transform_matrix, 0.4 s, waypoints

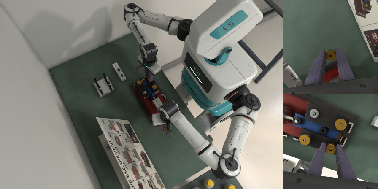R 296 -191 949, 0 0 -100, 22 -97 0, 25. L 379 116 978, 0 0 -100, 94 -34 0, 25. Base. Camera 632 372 2118, -19 -38 -91, -88 48 -1
right matrix: 0.974 0.225 0.000 0.296 0.225 -0.974 0.002 -0.191 0.000 -0.002 -1.000 0.949; gripper: 0.025
left matrix: 0.342 0.940 0.004 0.379 0.940 -0.342 0.004 0.116 0.005 0.003 -1.000 0.978; gripper: 0.025
base: 0.000 0.000 0.000

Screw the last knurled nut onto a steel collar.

right matrix: 0.825 -0.566 0.001 0.296 -0.566 -0.825 0.001 -0.192 0.000 -0.002 -1.000 0.949; gripper: 0.000
left matrix: 0.342 0.940 0.004 0.380 0.940 -0.342 0.003 0.116 0.004 0.003 -1.000 0.978; gripper: 0.000
